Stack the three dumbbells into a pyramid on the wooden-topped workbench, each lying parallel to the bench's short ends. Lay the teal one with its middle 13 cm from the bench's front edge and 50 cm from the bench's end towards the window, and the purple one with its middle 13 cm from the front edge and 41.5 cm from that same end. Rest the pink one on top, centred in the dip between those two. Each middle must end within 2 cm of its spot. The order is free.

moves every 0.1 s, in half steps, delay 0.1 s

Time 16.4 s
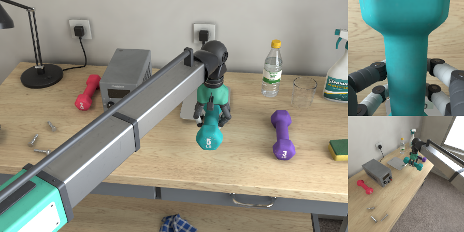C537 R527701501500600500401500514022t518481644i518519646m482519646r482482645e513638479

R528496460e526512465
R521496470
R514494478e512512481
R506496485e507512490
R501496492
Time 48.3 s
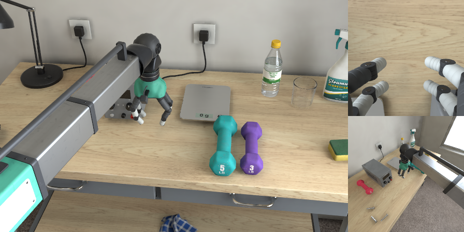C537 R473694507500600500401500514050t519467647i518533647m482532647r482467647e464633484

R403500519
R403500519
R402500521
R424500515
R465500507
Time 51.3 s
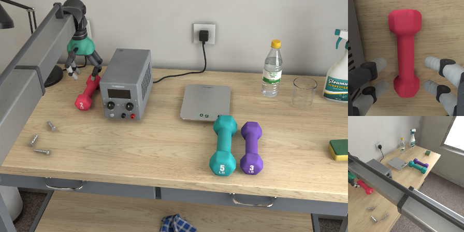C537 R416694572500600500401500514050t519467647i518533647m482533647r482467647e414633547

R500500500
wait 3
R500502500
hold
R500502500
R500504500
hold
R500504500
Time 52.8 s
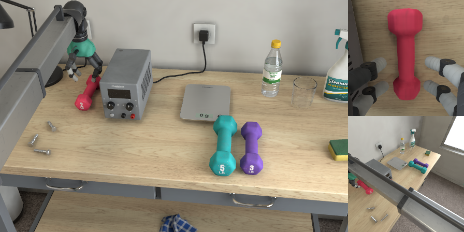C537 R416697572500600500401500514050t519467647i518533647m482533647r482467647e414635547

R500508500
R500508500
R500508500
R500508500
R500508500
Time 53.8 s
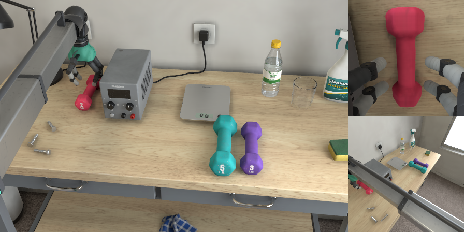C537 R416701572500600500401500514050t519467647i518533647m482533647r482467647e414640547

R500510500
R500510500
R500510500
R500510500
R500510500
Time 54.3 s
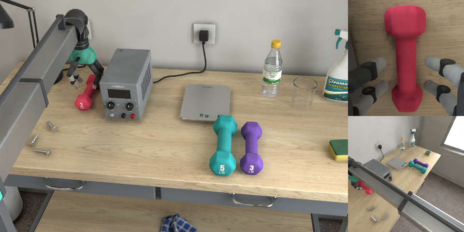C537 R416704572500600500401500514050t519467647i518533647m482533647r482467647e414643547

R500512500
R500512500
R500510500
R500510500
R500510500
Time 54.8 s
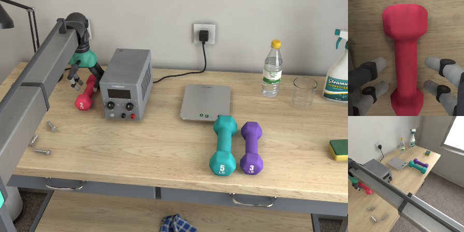C537 R416707572500600500401500514050t519467647i518533647m482533647r482467647e414646547

R500510500
R500510500
R500510500
R500510500
R500510500
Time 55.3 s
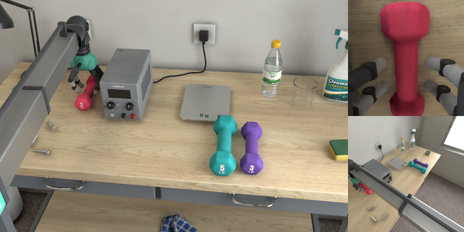C537 R416710572500600500401500514050t519467647i518533647m482533647r482467647e414649547

R500510500
R500508500
R500508500
R500508500
R499508502
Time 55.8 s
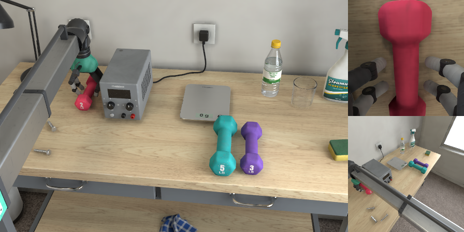C537 R416712572500600500401500514050t519467647i518533647m482533647r482467647e414651547

R500506500
R500506500
R500506500
R500506500
R500506500
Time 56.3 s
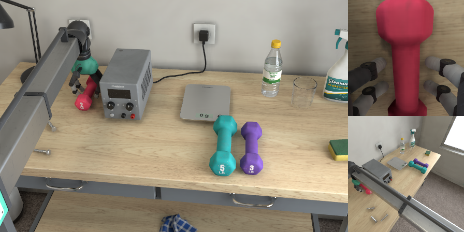C537 R416714572500600500401500514050t519467647i518533647m482533647r482467647e414653547

R500504500
R500504500
R500504500
hold
R500502500
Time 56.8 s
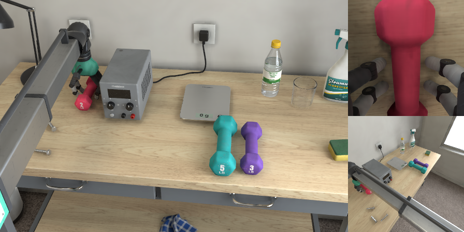C537 R416715572500600500401500514050t519467647i518533647m482533647r482467647e414654547

hold
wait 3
Rt500505500i500495500m500495500r500505500
hold
Rt500505500i500495500m500495500r500505500
Rt500505500i500495500m500495500r500506500
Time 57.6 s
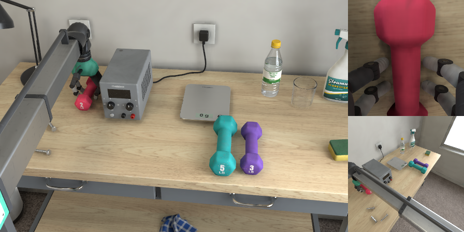C537 R416715572500600500401500514041t519472647i518528647m482528647r482471647e414654547

Rt500505500i500495500m500495500r500506500
Rt500505500i500495500m500495500r500506500
Rt500505500i500495500m500495500r500506500
Rt500505500i500495500m500495500r500506500
Rt500505500i500495500m500495500r500506500
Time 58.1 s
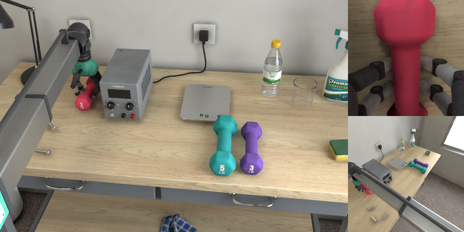C537 R416715572500600500401500514027t519479647i518522647m482522647r482479647e414654547

Rt500504498i500495498m500495498r500506498
Rt500517493i500476490m500476490r500524489
Rt500528485i500460477m500460477r500539476
R500500500t500533482i500455471m500455471r500545470
Rr500543472
Rt500530483m500457473r500542473
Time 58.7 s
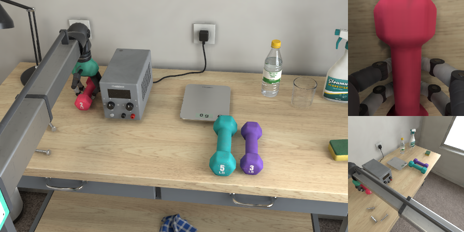C537 R416716572500600500401500514020t519484645i518519646m482519645r482484645e414654547

hold
Rr500541474
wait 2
R501496498
R501486498e498488499
R498470499e498472499
R498454499e497460501
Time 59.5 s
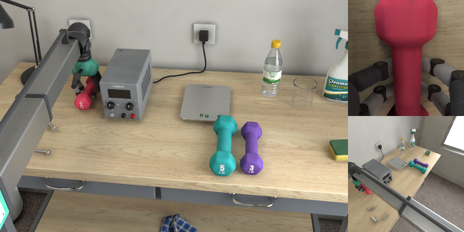C537 R416714572500600500401500514020t519484645i518519646m482519645r482484645e414651547

R501438498e498456499
R501434498e498456499
R501436498e498456499
R498436499e498456499
R501436498e498456499
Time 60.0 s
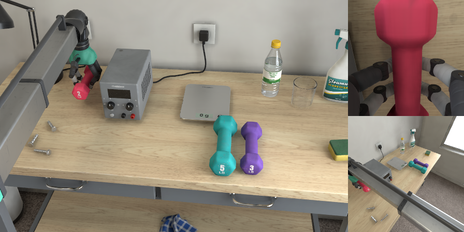C537 R416702572500600500401500514020t519484645i518519646m482519645r482484645e414639547

R501438498e498456499
R501446498e498456499
R498460499e498468499
Re498488499
hold
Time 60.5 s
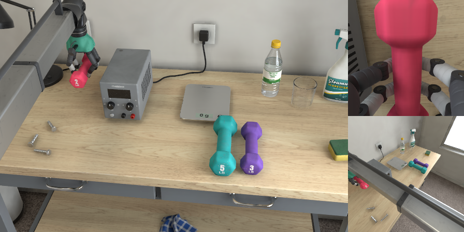C537 R415690572500600500401500514019t519484645i518519646m482519645r482484645e413629548

hold
R501498498
hold
hold
R500498496
R498498488
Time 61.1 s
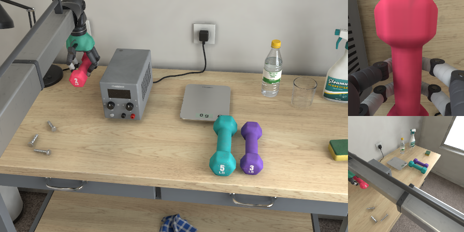C537 R416691572500600500401500514020t519484645i518519646m482519645r482484645e414629547

R497498481
R496498474
R494498467
R494498458
R493498451
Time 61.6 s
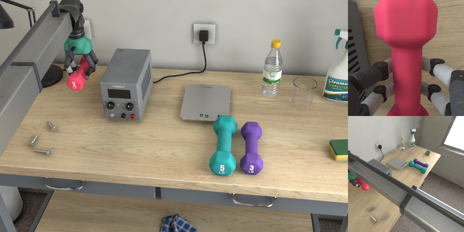C537 R414691565500600500401500514020t519484645i518519646m482519645r482484645e412629540

R491498444t500529484i500456471m500456472r500540475
R490498437
R491498429
R490498422
R490498415
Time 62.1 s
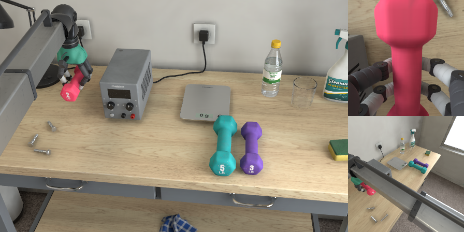C537 R412691547500600500401500514019t519484645i518519645m482518645r482484645e410629522

R489498413
R490498411
R492498412
R500498413
R511498413
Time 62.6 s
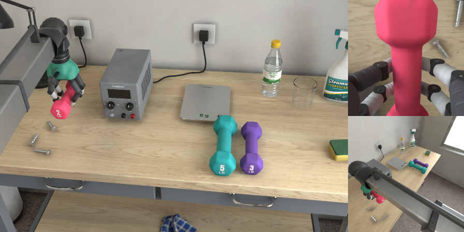C537 R410691523500600501401500514019t519484645i518519645m482518645r482484645e408629498

R524498417
R542498427
R560498441
R573498455
R579498466
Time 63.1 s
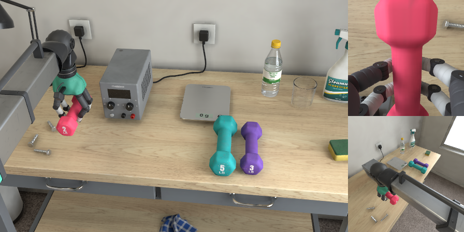C537 R423691505500600501401500514019t519484645i518519645m482518645r482484645e420629480

R584500477
R586500482
R585500484
R585498484
R587498485
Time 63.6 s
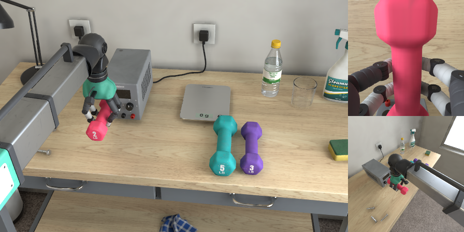C537 R447691500499600500401499514019t519484645i518519645m482518645r482484645e440629476

R589498486
R586498487
R588498487
R589498486
R587498485
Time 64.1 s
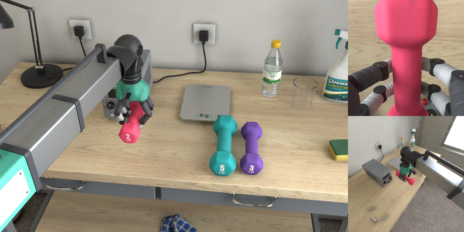C537 R469691497499600500401499514019t519484645i518519645m482518645r482484645e458629474

R584498486
R585498488
R587498489
R586498491
R586498491
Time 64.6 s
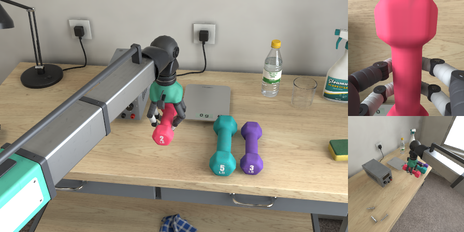C537 R495691493499600500401499514019t519484645i518519645m482518645r482484645e483629472

R586498491
R586498491
R586498493t500528485i500455470r500540476
R585498495
R582498496
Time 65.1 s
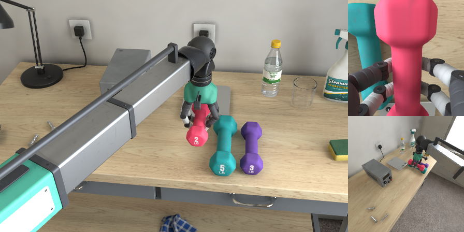C537 R519691492499600500401499514019t519484645i518519645m482518645r482484645e505629471

R575498497
R565498500501500498500
R557498498
R551498498
R545498497
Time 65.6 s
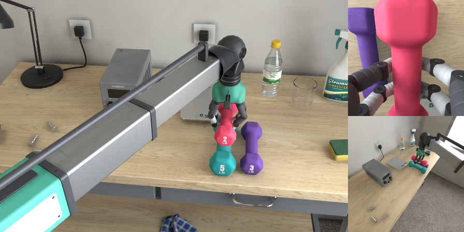C537 R537691491500600501401500514019t519484645i518519645m482518645r482484645e522629472

R538498499
R529498499
R520498500
R513498499
R507498499
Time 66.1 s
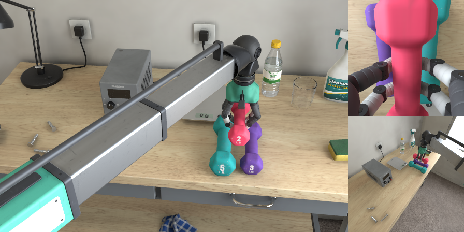C537 R545691492500600501401500514019t519484645i518519645m482518645r482484645e529629472

hold
hold
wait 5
R501500498e502508501
R501502498e502510501
R498504499e500510500
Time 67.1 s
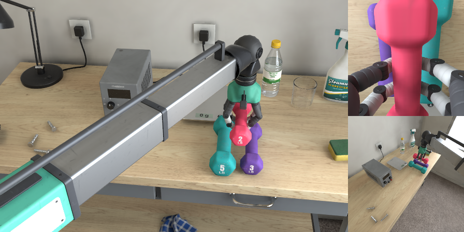C537 R546691491500600501401500514019t519484645i518519645m482518645r482484645e529629472

R498504499e499510502
R498504499e500510500
R501504498e502510501
R501504498e502512501
R498506499e500512500
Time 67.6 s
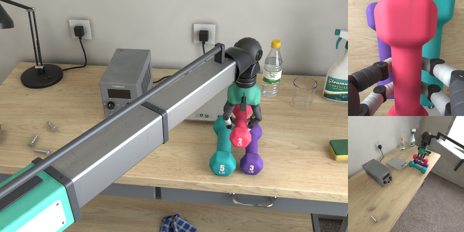C537 R546693491500600501401500514019t519484645i518519645m482518645r482484645e529631472

R498506499e499514502
R498506499e500514500
R501508498e502514501
R500508500e502516501
R498508499e500514500
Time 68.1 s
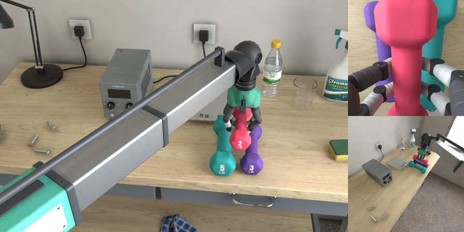C537 R546695491500600501401500514019t519484645i518519645m482518645r482484645e529634472

R498508499e500514500
R499508497e500516500
R500508500e502516501
R500508500e502516501
R498508499e500516500
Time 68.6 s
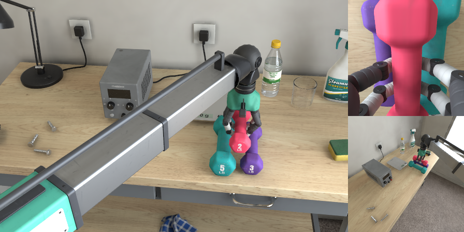C537 R545698492500600501401500514019t519484645i518519645m482518645r482484645e529636472

R499508497e500516500
R499508497e500514500
R500508500e502514501
R500508500e501514503
R498506499e500514500
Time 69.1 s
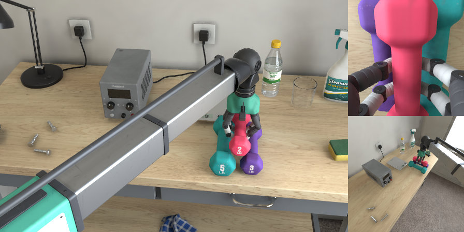C537 R545701492500600501401500514019t519484645i518519645m482518645r482484645e529639472

R499506497e500512500
R498504499t499528485i501455469m501456471r501540477e500512500
R500504500e502512501
R500504500e502512501
R499504497e500510500
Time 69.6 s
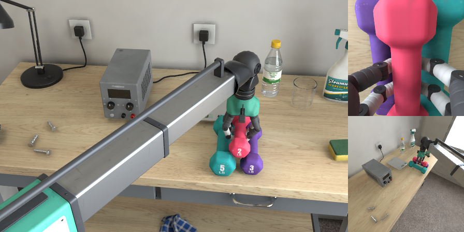C537 R545703492500600501401500514019t518484645i518518645m482518645r482484645e529641472

R499502497e500510500
R498502499e500508500
Re501508503
R500500500
hold
hold
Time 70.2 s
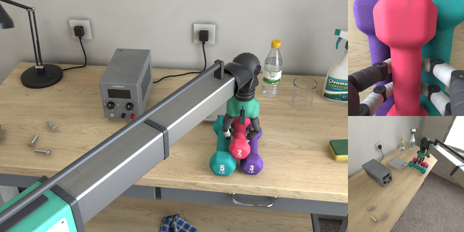C537 R545704491500600501401500514019t518484645i518518645m482518645r482484645e529642472

hold
R500500500e500506500
R500502500e500508500
R500504500e500510500
Re500508500
R500502500i500457471m500458472
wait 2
R500496500
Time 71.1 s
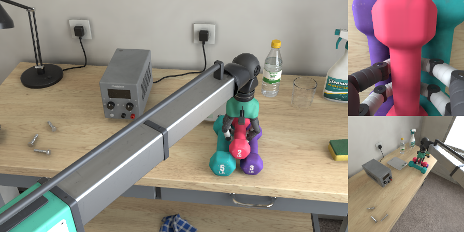C537 R545704491500600500401500514018t518484645i518517644m482517644r482484645e529643472

hold
hold
hold
R500504500t500521490i500468483m500469484r500530485
Rt500506498i500490497m500490497r500510497
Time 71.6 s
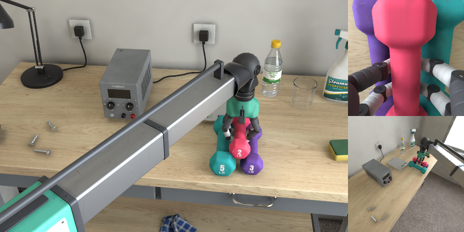C537 R545704492500600501401500514018t518483645i518517644m482517644r482484646e529642472

Rt500499500i500501500m500501500r500499500
Rt500498500i500502500m500502500r500498500
Rt500497500i500503500m500503500r500497500
Rt500496500i500504500m500504500r500495500
Rt500491501i500510501m500509501r500489500
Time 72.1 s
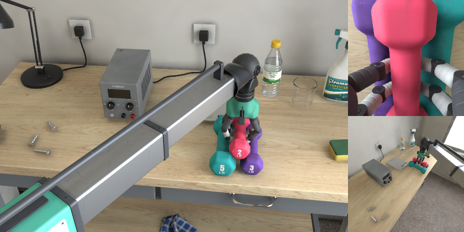C537 R545704492500600501401500514026t518479645i518521645m482521645r482480646e529643472

Ri500508501
Ri500506502
Rt501497500m500503501
Rm500502501
Rt500499500
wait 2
R500498500
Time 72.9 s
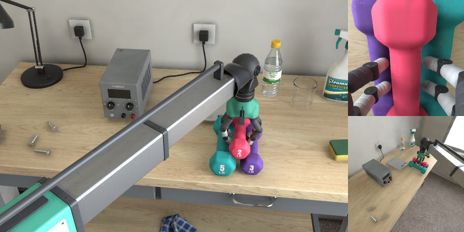C537 R545704492500600501401500514043t518470646i518529647m482530647r482470646e529643472

R500490500e500490500
R500478500e500478500
R500464500e500466500
R500452500e500458500
R500442500e500456500
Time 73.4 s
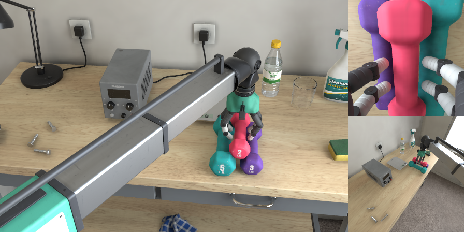C537 R545697492500600501401500514043t518470646i518529647m482530647r482470646e529636472

R500444500e500456500
R500444500e500456500
R500444500e500456500
R500444500e500458500
R500444500e500456500
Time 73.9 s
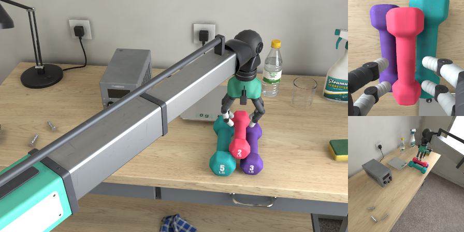C537 R545685492500600501401500514043t518470646i518529647m482530647r482470646e529623472

R500444500e500456500
R500448500e500456500
R500456500e500456500
R500472500e500472500
hold
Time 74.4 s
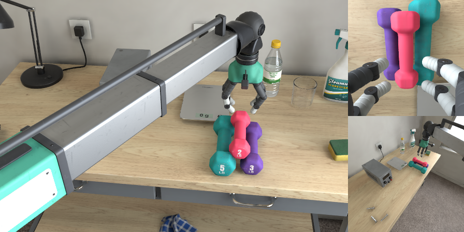C537 R545673491500600501401500514043t518470646i518529647m482530647r482470646e529612472

hold
R501502498t500497501i500504500m500503500r500497501
R500500496t500495501i500505500m500505500r500495501
R496500494t500494500i500506500m500506500r500494500
R495500491t500497500i500503500m500504500r500497500
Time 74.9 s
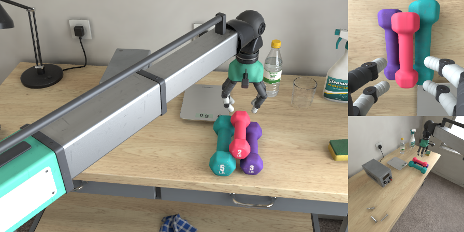C537 R545674491500600501401500514052t518466647i518534647m482533647r482466647e529612472

R494500489t500495500i500506500m500506500r500494500
R494500484i500504500m500504500r500496500
R492500483t500494500i500507500m500507500r500493500
R491500481t500497500i500504500m500503500r500496500
R491500481t500494500i500507500m500507500r500493500
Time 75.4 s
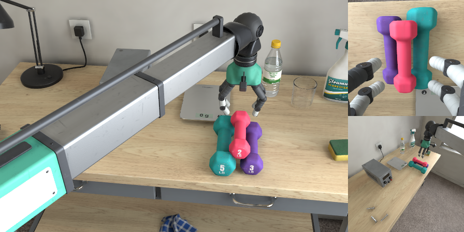C537 R543674487500600501401500514066t518459647i518541647m482541647r482459647e527612467

R491500481t500496500i500504500m500504500r500496500
R491500481t500493500i500507500m500507500r500493500
R489500480t500496500i500504500m500504500r500496500
R491500481t500493500i500507500m500507500r500493500
R491500481t500496500i500504500m500504500r500496500
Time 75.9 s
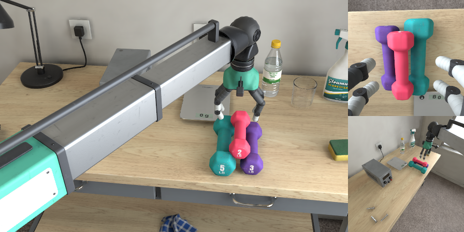C537 R540674481500600501401500514081t518451647i518548647m482548647r482452647e524612462

R491500481t500494500i500507500m500507500r500493500
R491500481t500497500i500503500m500503500r500497500
R491500481t500494500i500507500m500507500r500493500
R491500481t500498500i500503500m500503500r500498500
R491500481t500493500i500507500m500507500r500493500
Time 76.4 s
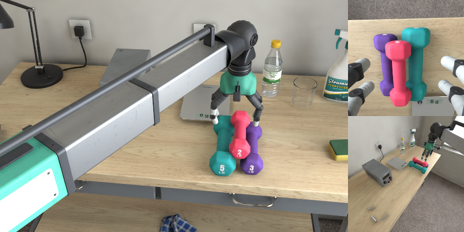C537 R538674476500600501401500514097t518444647i518556647m482556647r482444647e521612457

R491500481t500497500i500503500m500503500r500497500
R491500481t500493500i500507500m500507500r500492500
R491500481t500498500i500503500m500503500r500497500
R490500483t500493499i500507499m500508499r500493499
R492500483t500497499i500503499m500503499r500497499
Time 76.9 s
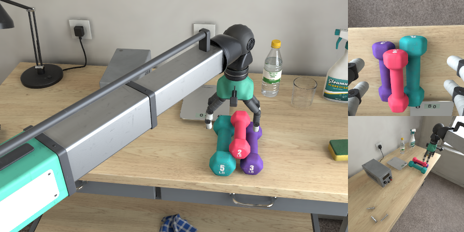C537 R535674471500600501401500514111t518437647i518563647m482563647r482437647e518612452

R495500487t500492500i500508500m500508500r500492500
R496500490t500498500i500502500m500502500r500498500
Rt500493500i500507500m500507500r500493500
R499500497
hold
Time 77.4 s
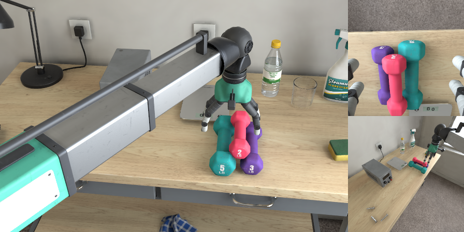C537 R534674468500600501401500514127t518427646i518573646m482573646r482427647e517612450

hold
hold
hold
hold
hold
